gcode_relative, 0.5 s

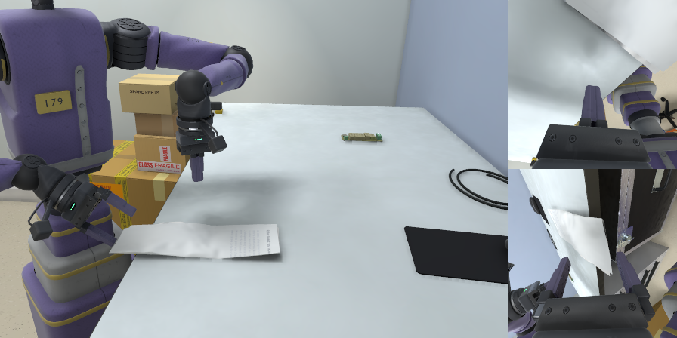R 296 -6 782, 57 59 -57, -39 -41 -82, 68. L 296 169 832, 0 0 -100, -29 -96 0, 0. Camera 943 -249 1176, -69 61 -40, 66 75 1

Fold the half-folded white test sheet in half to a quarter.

T1 G91 G1 X16.9 Y12.0 Z-19.4 A0.1 B0.0 C1.8 S68.0
T2 G91 G1 X0.0 Y0.0 Z0.0 A0.0 B0.0 C0.0 S0.3
